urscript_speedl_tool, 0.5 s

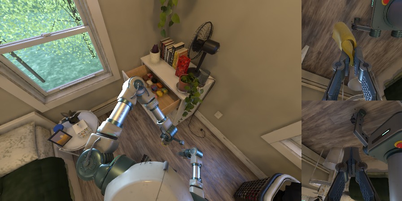R 241 1097 184, -43 89 13, 9 19 -98, 0. L 107 846 217, -1 100 -4, -42 -4 -91, 7. Base. Head 25 55. Camera 1679, 0 82 57, 100 0 0

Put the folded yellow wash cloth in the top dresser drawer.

speedl(in_tool([-0.001, -0.001, 0.001, 0.00, 0.00, 0.00]), a=5) # right
rq_move(255) # right
speedl(in_tool([-0.002, 0.000, 0.000, 0.00, 0.00, 0.00]), a=5) # left
rq_move(242) # left
set_base([0.219, 0.197, -0.347])
set_head([0.00, 0.00])
